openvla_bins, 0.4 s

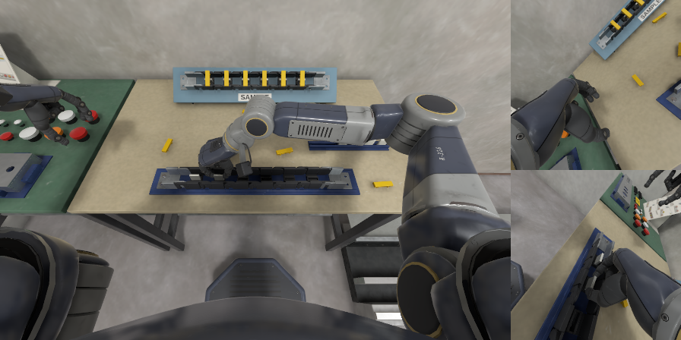R -107 14 556, -1 53 85, -100 -2 0, 13, tips 16 27 124, 15 65 125, 7 45 63, -10 43 56, -22 42 51. L -435 -102 463, 0 53 85, -18 84 -52, 64, tips 15 -7 125, 24 -86 126, 6 -86 126, -10 -40 66, -21 -40 59. Base. Head 0 58. Camera 1372, 0 -53 -85

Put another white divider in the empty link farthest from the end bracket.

128 129 129 128 128 128 44 127 117 130 127 138 130 128 128 128 128 128 128 128 128 128 128 128 128 128 128 128 171 128 128 128 128 128 128 128 128 128 128 128 128 128 128 128 128 128 128 128 128
